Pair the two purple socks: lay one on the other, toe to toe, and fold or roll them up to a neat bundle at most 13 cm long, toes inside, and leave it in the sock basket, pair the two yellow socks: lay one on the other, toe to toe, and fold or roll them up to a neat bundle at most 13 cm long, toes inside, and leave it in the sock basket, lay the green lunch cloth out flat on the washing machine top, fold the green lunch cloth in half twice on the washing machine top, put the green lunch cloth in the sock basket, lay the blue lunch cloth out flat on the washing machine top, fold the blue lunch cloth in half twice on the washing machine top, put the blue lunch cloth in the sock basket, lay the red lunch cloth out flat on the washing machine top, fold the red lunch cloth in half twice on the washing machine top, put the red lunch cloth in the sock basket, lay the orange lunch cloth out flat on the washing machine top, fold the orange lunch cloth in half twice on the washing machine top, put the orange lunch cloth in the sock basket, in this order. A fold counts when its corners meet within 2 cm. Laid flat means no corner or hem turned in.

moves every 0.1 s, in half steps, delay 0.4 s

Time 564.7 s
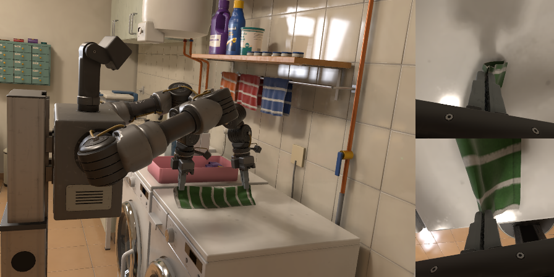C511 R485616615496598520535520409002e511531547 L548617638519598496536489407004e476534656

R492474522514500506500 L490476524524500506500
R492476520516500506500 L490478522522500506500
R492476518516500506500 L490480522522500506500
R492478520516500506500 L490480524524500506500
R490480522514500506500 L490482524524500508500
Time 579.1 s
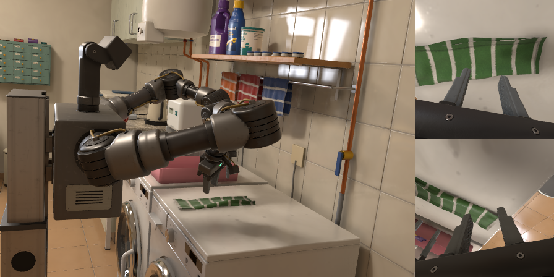C511 R512601574498589545444536426039e532532485 L521607628506600493599495512047e466524665

R502498498500504502500 L494500502
R500500500500502500500 L496500502500498500500
hold
hold
hold
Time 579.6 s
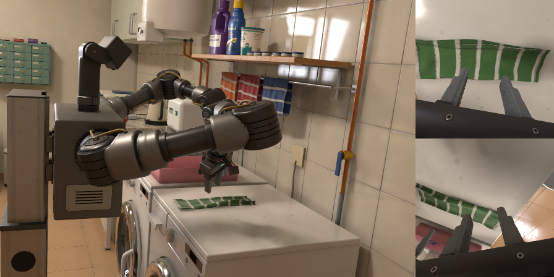C511 R513601573499588547437536431039e532533483 L518606629505599491597497523049e464524668

L500504498500498502500
L500510496
L500520496502496502500
L500528494504494502500
L498534492506492504500
L498538492506490504503
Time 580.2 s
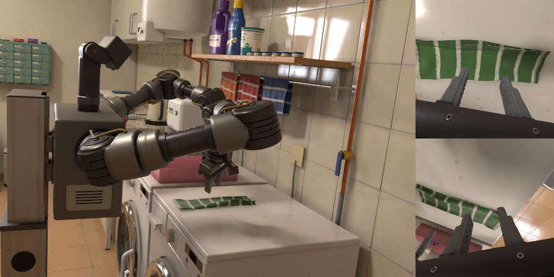C511 R513601573499588547437536431039e532533483 L518607629505599491597498524049e464525668

L498542492506490504500
L498544492506490504500
L498544494506492504500
L498540494504492502500
L498536496504494502500
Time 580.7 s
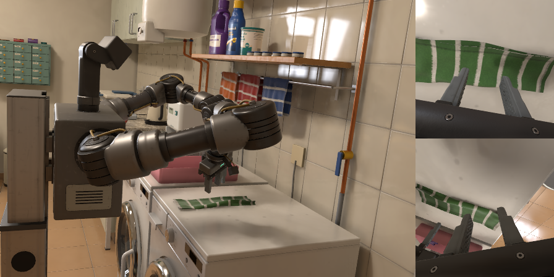C511 R513601573499588547437536431039e532533483 L518614627503600495595499530049e468530666

L498530496e512512490
L500526498
L500522500
L500520500
L500518500
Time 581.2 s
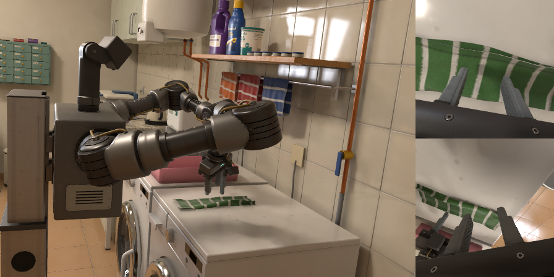C511 R513601573499588547437536431039e532532483 L517625626500600500593500536052e473535663

L500514500
L500510500
hold
L500504500500500500491
L500504500
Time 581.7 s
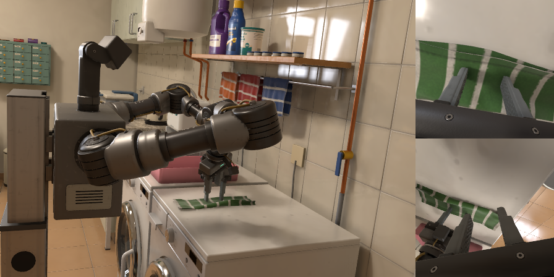C511 R513601573499588547437536431039e532532483 L517630626500600500593500536052e474538663

hold
hold
L498504500500500500496
hold
hold
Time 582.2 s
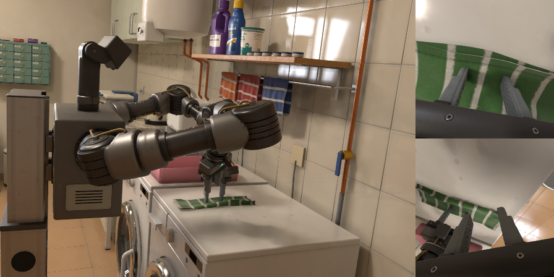C511 R513601573499588547437536431039e532532483 L517631626500600500593500536044e474539663

hold
L500504500500500500493
hold
hold
hold
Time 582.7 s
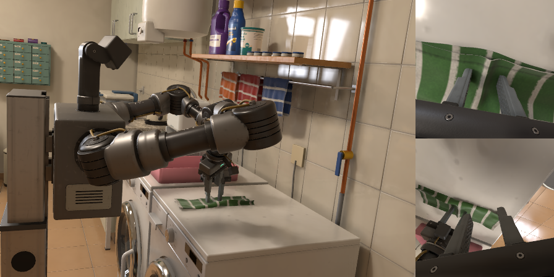C511 R513601573499588547437536431039e532532483 L517631626500600500593500536040e474539663

L500504500500500502494
hold
L500504500500500500500
hold
L500504500500500500494
hold
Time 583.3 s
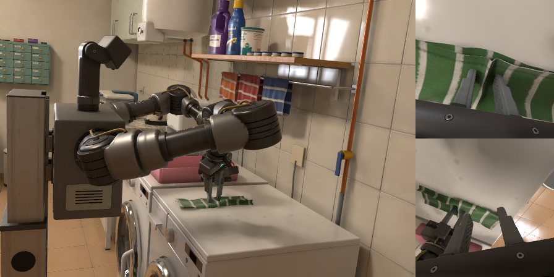C511 R513601573499588547437536431039e532532483 L517631626499600500593501537028e474539662

hold
hold
L498504500500500500493
hold
hold
hold
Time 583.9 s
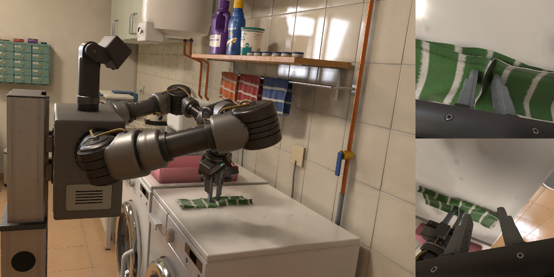C511 R513601573499588547437536431039e532532483 L517631626500600500593500537022e474539662

L500504500498500500495
hold
hold
hold
L500504500500500500496
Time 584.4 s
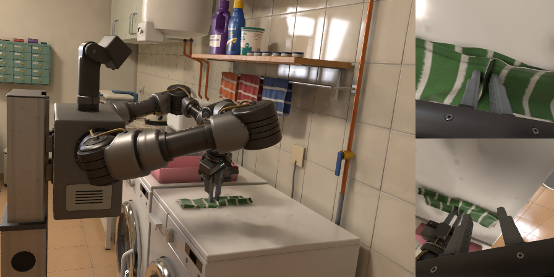C511 R513601573499588547437536431039e532532483 L517631625500600500593500537012e474539662

hold
L500504502500500500503
hold
L500504500500500500495
hold
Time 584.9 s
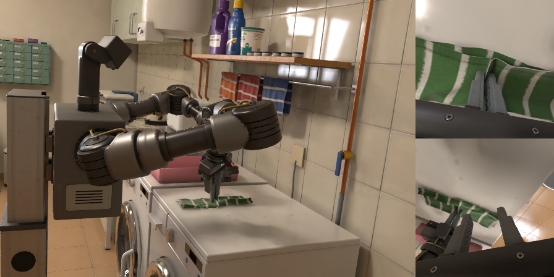C511 R513601573499588547437536431039e532532483 L517631625500600500593500537005e474539663

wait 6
L498502500500500502510
hold
hold
hold
L500502500500500500511
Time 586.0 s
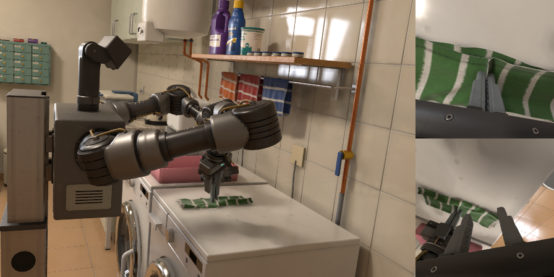C511 R513601573499588547437536431039e532532483 L517631626500600500593500537002e474539663

hold
hold
hold
L500502500500500500512
hold
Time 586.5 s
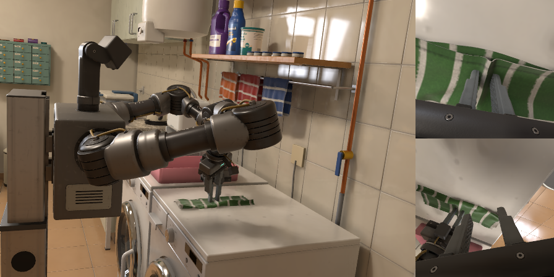C511 R513601573499588547437536431039e532532483 L517631625500600500593500537023e474539662

hold
hold
L500502500500500500512
hold
hold
hold
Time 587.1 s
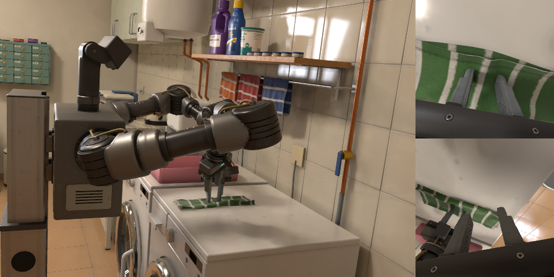C511 R513601573499588547437536431039e532532483 L517631625500600500593500537035e474539662

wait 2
R502502504500500502503 L500500502
R502504508498502502500 L500496502500500500503
R504508516496506504500 L498490502
R506510524494508504500 L498486502500500500504
R508514530494510506500 L498486504
R508518536492510508500e498496550 L498490504
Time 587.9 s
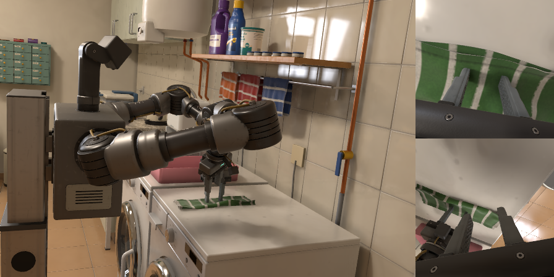C511 R513601574499588547437535431039e532533483 L517631626500600500593500537046e474538663

R510522542490512508500e498498558 L498494506498500500500
R512522546490514508504 L498498508496500498500
R512522548490516508500 L496498510492500496500
R512524550488516508500 L494498510490500496500
R510524552488516510500 L494498512488500496500
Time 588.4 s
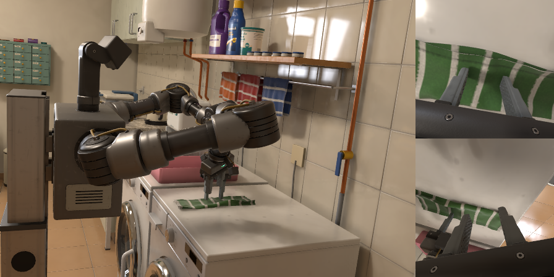C511 R515604580497591542431529434042e532533491 L517628626500600500593500537051e473537663

R510526552488516510500 L494500514486500494500
R510526550490516508500 L494500514486500494500
R510524548490514506503 L494498514486500494500
R508522544490514506500 L494498512486500494500
R508522540490514506500 L494498510488500496500
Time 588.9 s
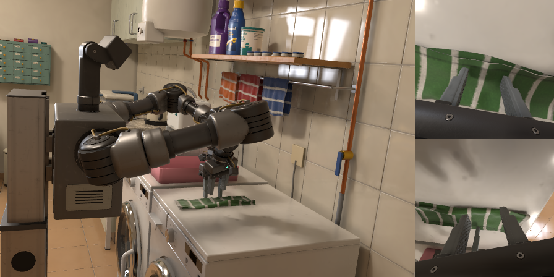C511 R518610593494594533420515442046e530536512 L516627629503600492593500537051e467539672

R506520534492512504500 L496500508492500498500
R504518528494510502500 L498500504494500498500
R502516524494508502500
R502516522494508500500
R500516520494508500500
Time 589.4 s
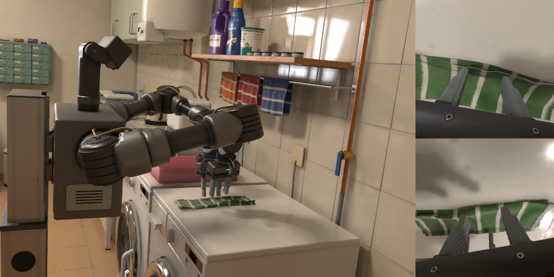C511 R520616605492597525413505452049e526539528 L514627632507598481593500537051e461541680

R500516518496508500500
R500516518496508500500
R502514516496506500500
R500514514496506500500
R500512512496506498500
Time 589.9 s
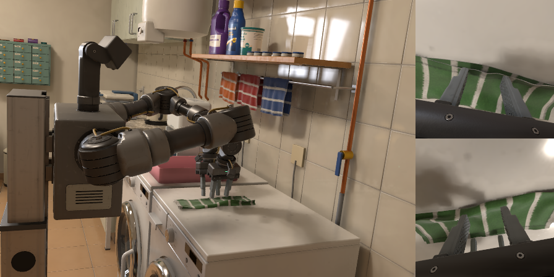C511 R521621611492598520409501458049e522542537 L514627633508597479593500537051e460542681

R500508510496504498500
R500504506
hold
hold
hold
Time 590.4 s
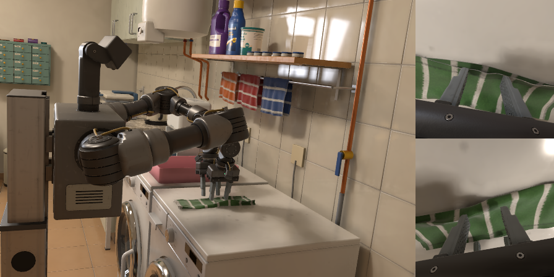C511 R521624614494598517407500463049e519544543 L514627633508597479593500537051e460542681

R500504500 L500502500
R500508500 L500504500
R500514500 L500508500
R500518500 L500510500
R500522500 L500512500
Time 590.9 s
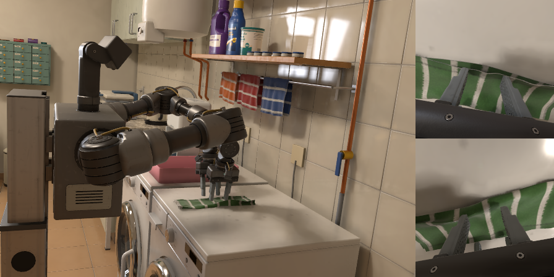C511 R521625615494599516407500464049e519544544 L514627633508597479593500537051e460542681

R502520500 L500512500
R502516500 L500510500
R500512500 L500506500
L498504500
hold
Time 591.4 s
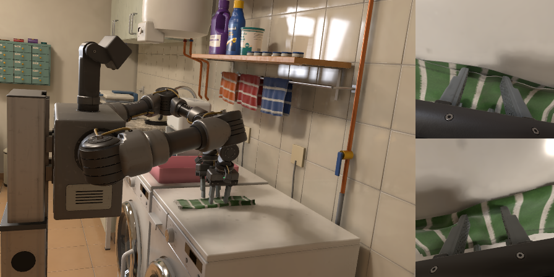C511 R521629615494599516407500464049e519547544 L514630633508597479593500537051e460544681

R500504500500500500493 L500504500500500500491
hold
hold
L500504500500500502503
R500504500500500500496 L500504500500500502496
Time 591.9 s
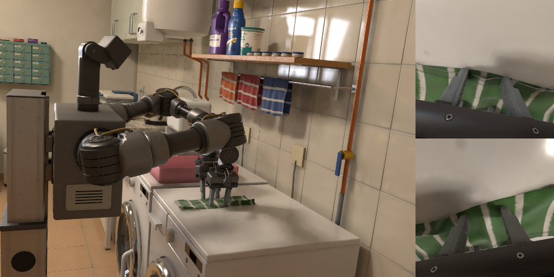C511 R521630615494598516407500464049e519548544 L514630633508597479593500537051e460544681

hold
hold
hold
hold
hold
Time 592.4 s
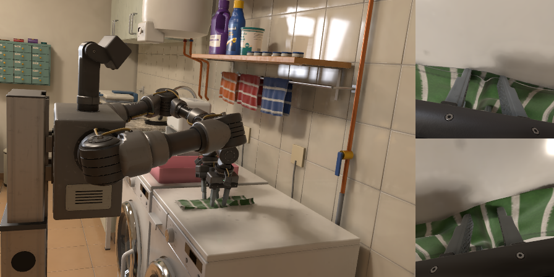C511 R521630615494599516407500464038e519548544 L514630633508597479593500537045e460544681

R502504500500500500493 L498504500500500500493
hold
hold
hold
hold
hold
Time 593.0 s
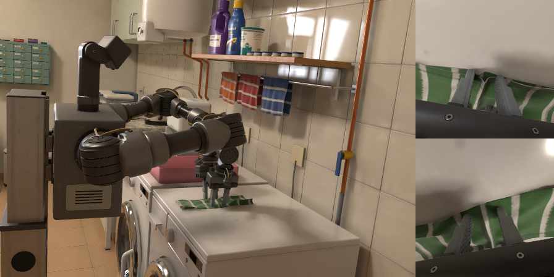C511 R521630615494598516407500464038e519548544 L514630633508597479593500537031e460544681

R500504502500500500494 L500504500500500502496
hold
L500504500500500502496
R500504500
R500504500500500500495 L500504502498500500493
hold
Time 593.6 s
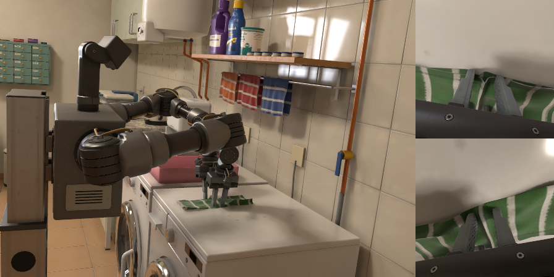C511 R521630615494599516407500464026e519548544 L514630633508597479593500537028e460544681

hold
hold
R502504500500500500493 L500504500500500502495
hold
hold
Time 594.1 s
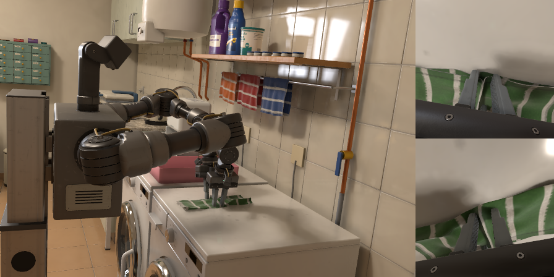C511 R521630615494599516407500464021e519548544 L514630633509597479593500537021e460544681

L498504500
R500504500500500500495 L498504500500500500494
Le502494496
hold
hold
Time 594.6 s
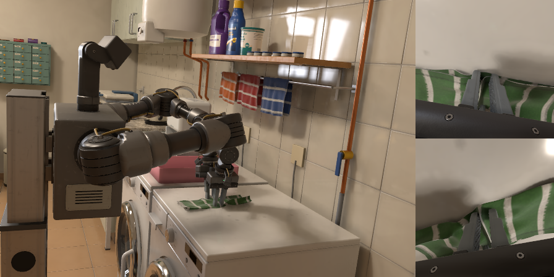C511 R521630615494599516407500464015e519548544 L514630633508597479593500537016e460544681

hold
R500504500500500500496 L500504500500500502497
hold
R500504500500500500504 L500504500500500500504
hold
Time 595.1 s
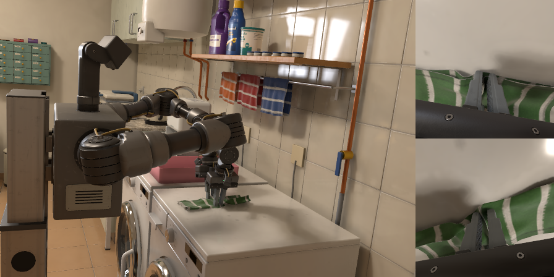C511 R521630615494599516407500464011e519548544 L514630633509597479593500537009e460544681

R500504500500500500495 L500504500500500500495
hold
hold
hold
hold
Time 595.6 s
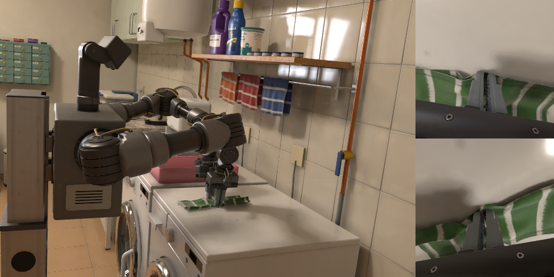C511 R521630615494599516407500464006e519548544 L514630633509597479593500537006e460544681

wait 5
L500504500500500502510
hold
hold
hold
L502504500500500500511
hold
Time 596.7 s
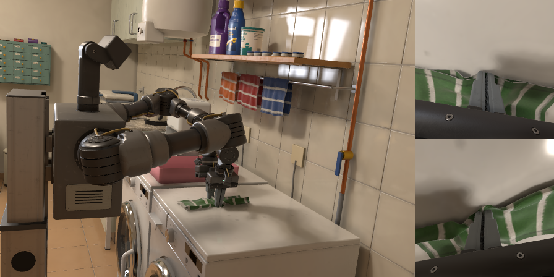C511 R521630615494598516407500464002e519548544 L514630633508597479593500537008e460544681

hold
hold
L500504500500500500512
hold
hold
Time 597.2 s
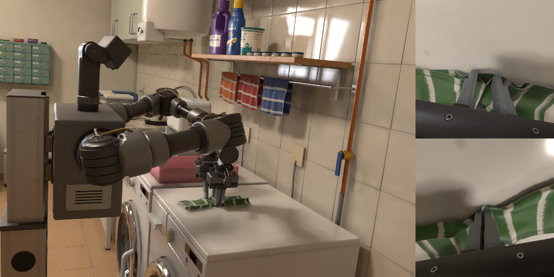C511 R521630615494598516407500464002e519548544 L514630633508597479593500537023e460544681

hold
L500504500500500500511
hold
hold
hold
L500500502498500500504
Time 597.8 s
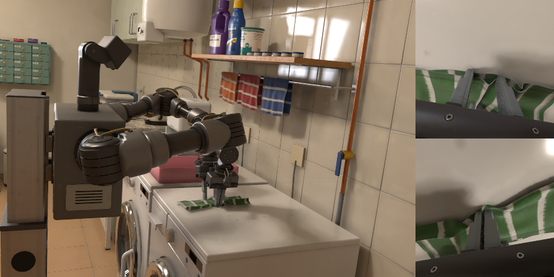C511 R521630615494598516407500464002e519548544 L514630633508597479593500537042e460544681

L500496502496500500500
L502492502492500498503
L500488502490500496500
L500490502488500496503
L500494500486500494500
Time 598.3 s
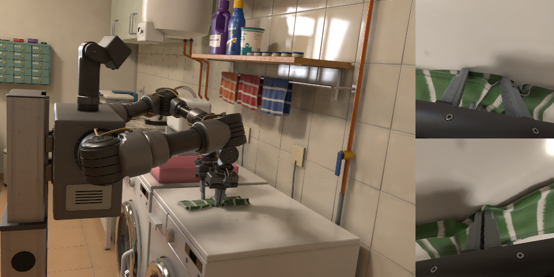C511 R521630615494598516407500464002e519548544 L514630633509597478593500537050e460544681

L500498500484500494503
L498498502482500494500
L500498502484500494504
L500498502488500494500
L500498500492500496500
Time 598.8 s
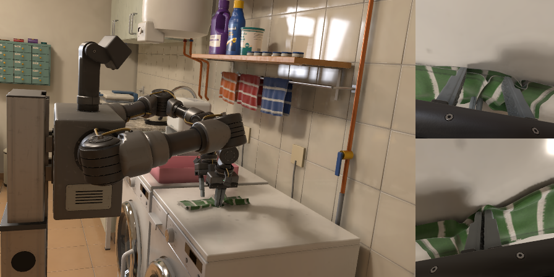C511 R521630615494598516407500464002e519548544 L514628633513594468593500537059e454546687

hold
hold
hold
L502504498500498500497
L504506498500494500500
